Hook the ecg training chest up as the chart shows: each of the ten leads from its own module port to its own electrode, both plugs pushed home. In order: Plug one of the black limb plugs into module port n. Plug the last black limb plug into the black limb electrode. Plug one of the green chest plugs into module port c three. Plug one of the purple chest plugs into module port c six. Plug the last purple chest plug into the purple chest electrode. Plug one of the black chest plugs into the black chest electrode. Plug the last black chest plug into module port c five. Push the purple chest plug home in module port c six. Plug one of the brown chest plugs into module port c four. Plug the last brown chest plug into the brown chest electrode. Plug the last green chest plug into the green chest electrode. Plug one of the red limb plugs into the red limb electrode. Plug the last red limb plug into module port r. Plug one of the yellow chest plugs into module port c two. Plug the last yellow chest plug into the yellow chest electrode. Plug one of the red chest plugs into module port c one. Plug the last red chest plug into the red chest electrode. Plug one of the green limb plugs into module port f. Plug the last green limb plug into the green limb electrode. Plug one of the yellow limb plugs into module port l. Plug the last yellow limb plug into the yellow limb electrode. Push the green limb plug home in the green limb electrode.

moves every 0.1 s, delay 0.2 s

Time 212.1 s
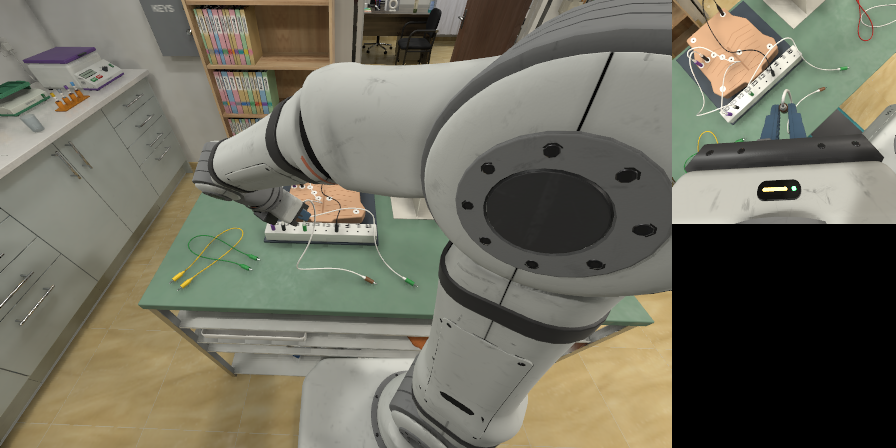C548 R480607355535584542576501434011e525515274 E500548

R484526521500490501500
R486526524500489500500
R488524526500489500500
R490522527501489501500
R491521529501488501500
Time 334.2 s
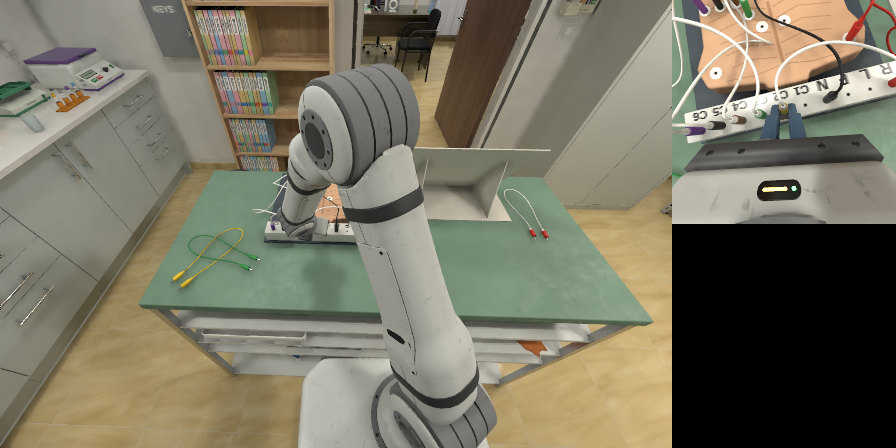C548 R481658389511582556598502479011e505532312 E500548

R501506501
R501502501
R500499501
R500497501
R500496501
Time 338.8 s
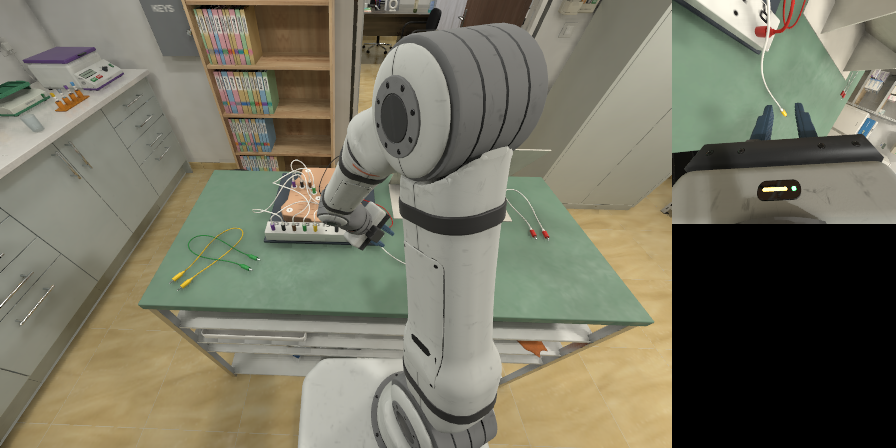C548 R536645363563575520561437548030e522522301 E500548

R525502494485495493500
R526503494484495494500
R526503494484495494500
R526503494484495494500
R526502493484495495500
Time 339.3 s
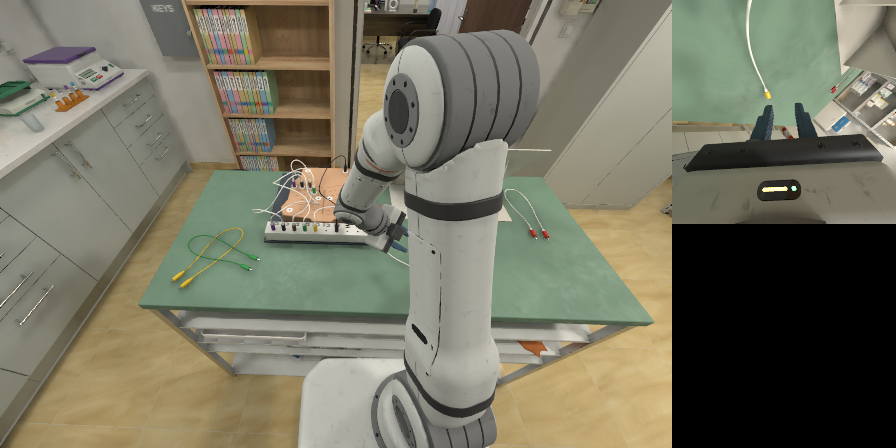C548 R551646358571570506546447571030e525524306 E500548

R525502493483496496500
R525503494483496496500
R525503495483496497500
R525502494483496498500
R526504494483496498500
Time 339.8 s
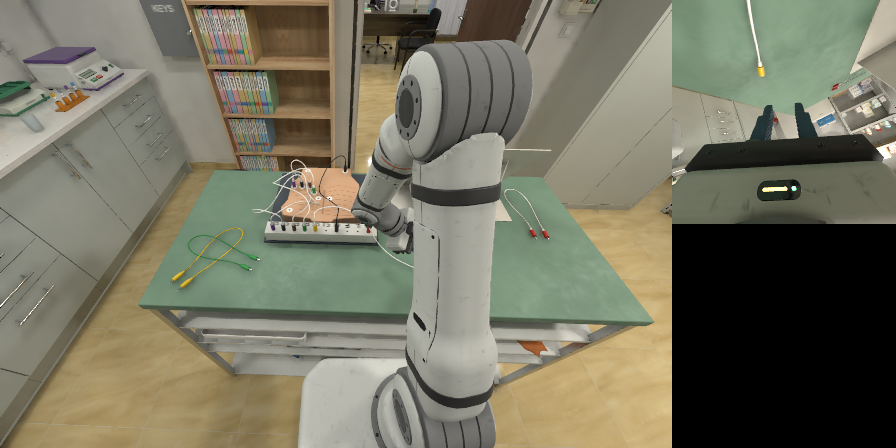C548 R564647355577564493537466587030e529527313 E500548

R525510495483497498500
R519519497487498499500
R512527498492498499500
R505524498496499500500
R501517498499500500500
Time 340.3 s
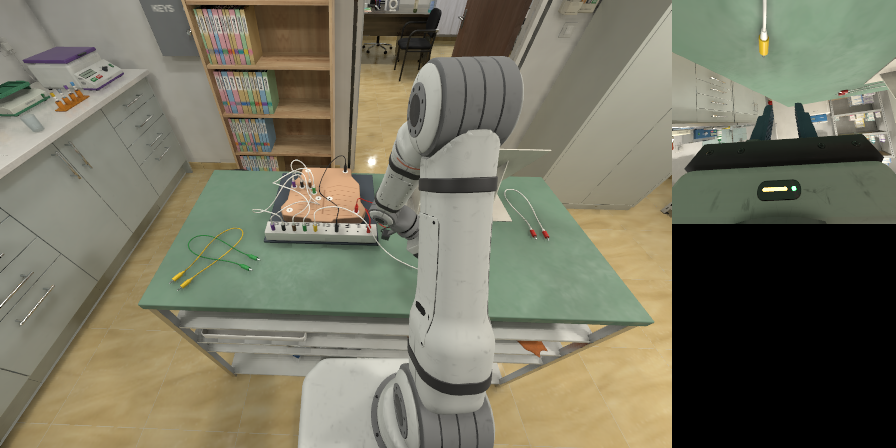C548 R578651351580556478530496595030e535533323 E500548

R499509498
R499504499
R500501500
hold
hold
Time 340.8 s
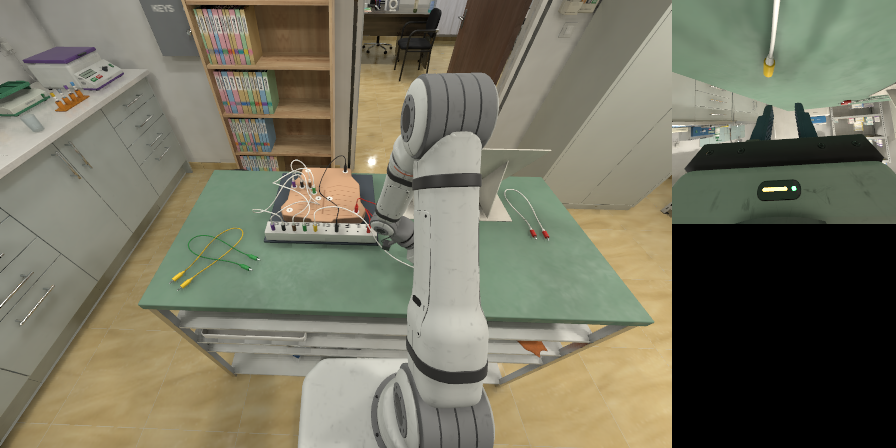C548 R579659350580555477529499596030e535539330 E500548

hold
R491505500500505500500
R483511499500510500500
R480514499499512500500
R482513498499511500500
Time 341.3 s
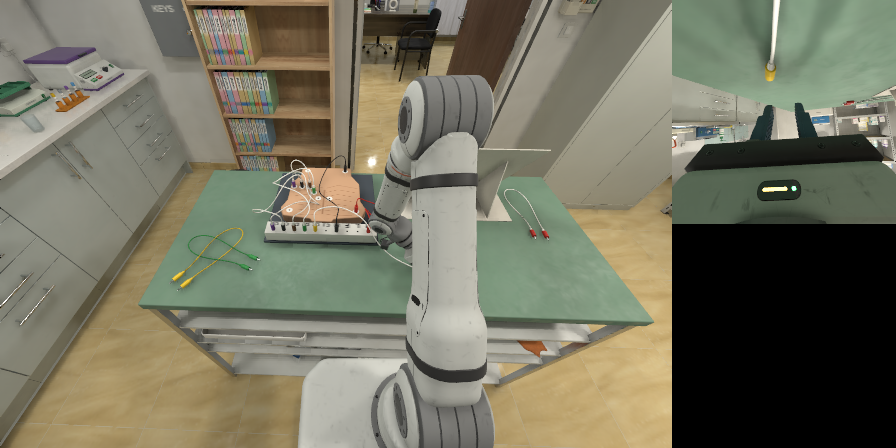C548 R577661350579555473534498594030e534540331 E500548

R489509498500507500500
R495505498500503500500
hold
hold
hold
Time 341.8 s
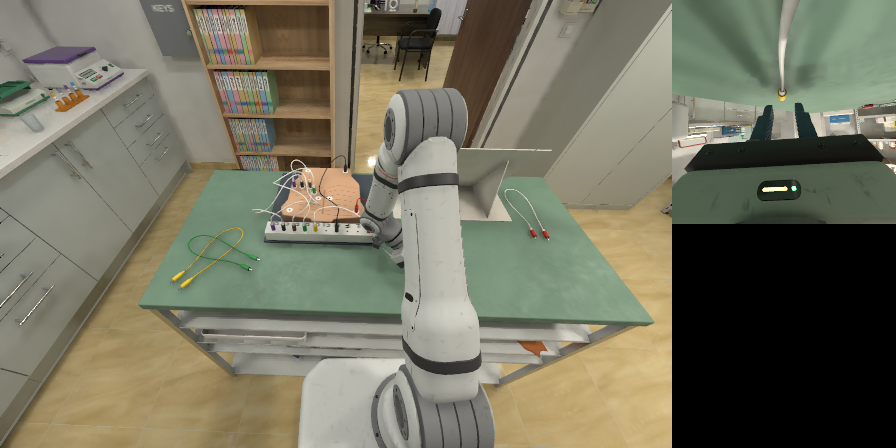C548 R570666349575555462546499589030e531546337 E500548

R500504500
R500509500500498500500
R500511500500497501500
R500510499500497501500
R500506499501498500500
R500503499
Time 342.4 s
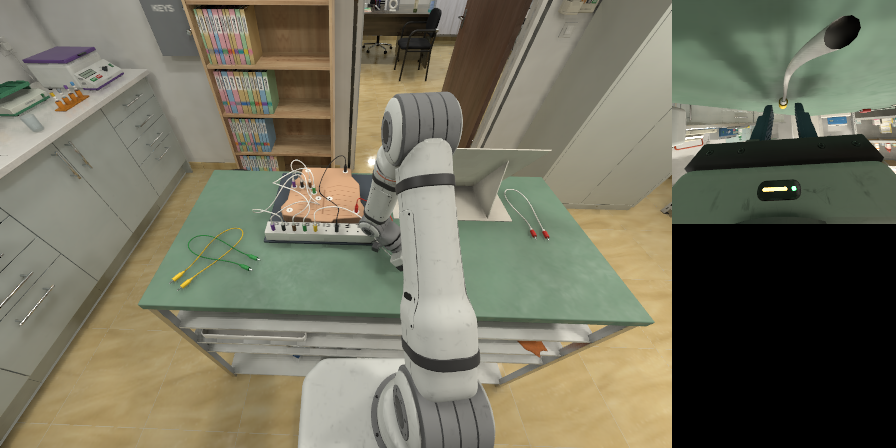C548 R570669349575555464544500590030e531548339 E500548

hold
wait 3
R500499500500500500470
hold
R500500500
hold
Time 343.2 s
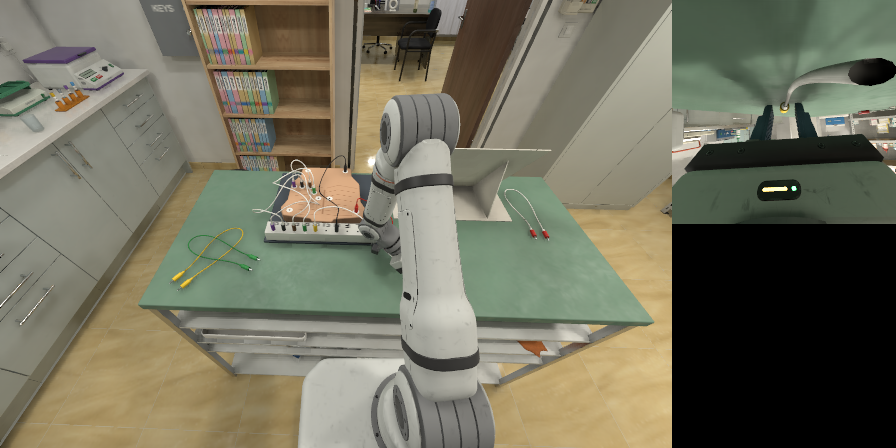C548 R570670349576555466542499591030e530548339 E500548

hold
hold
hold
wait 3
R497490501
R493480503
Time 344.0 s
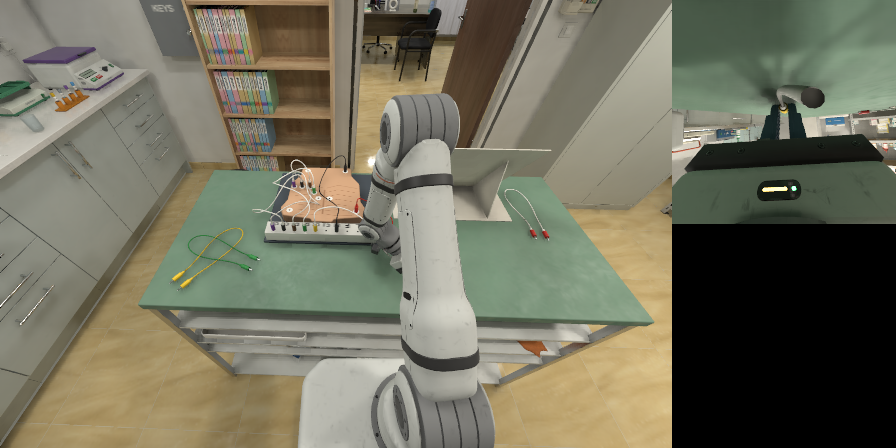C548 R570670349576555466542499591011e530549339 E500548

R487469505500500501500
R483463507500499502500
R478460508501499503500
R475460508502499504500
R473463509502499505500
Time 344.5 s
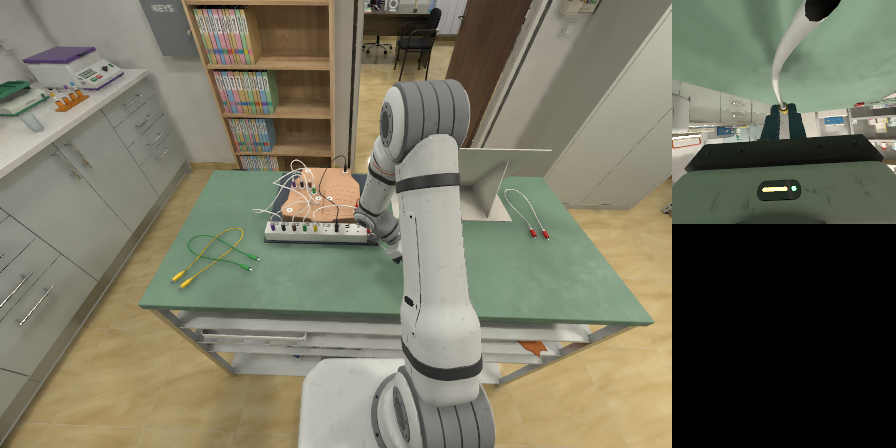C548 R565659351575557466541499591011e528540331 E500548

R472465509502499506500
R472465510502499506500
R472464510502499506500
R472463511502499506500
R471463511502499507500
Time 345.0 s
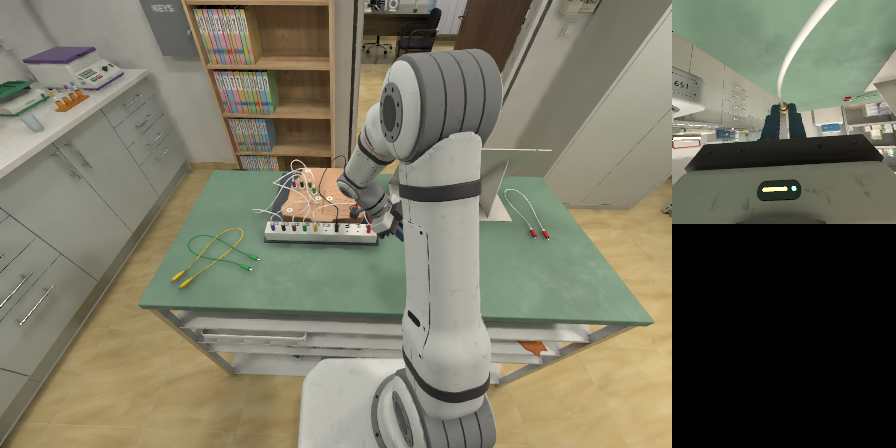C548 R551638356570565471539499592011e525529315 E500548

R471462511502499507500
R472462510503499506500
R473463510503499506500
R473464510502499506500
R473463512502499506500
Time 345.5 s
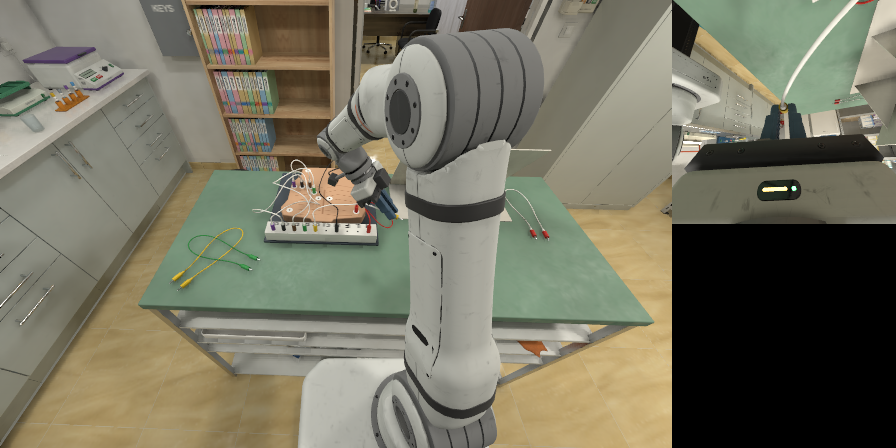C548 R535618362562574475537500593011e525523304 E500548

R472463513502499506500
R471463512502499506500
R470465512503499507500
R468471516504499509500
R466480521504499512500
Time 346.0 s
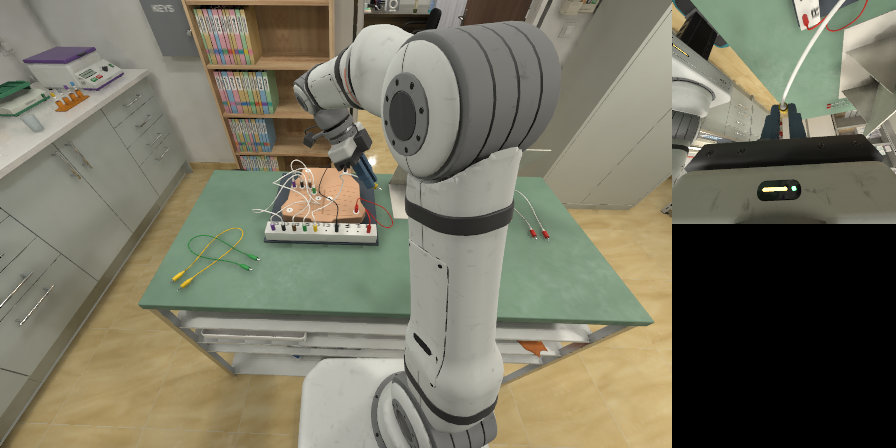C548 R520598369554582480535500594011e523522300 E500548

R464490527504499514500
R462498531505500516500
R461503533506500517500
R461504534507500518500
R461504536507501518500
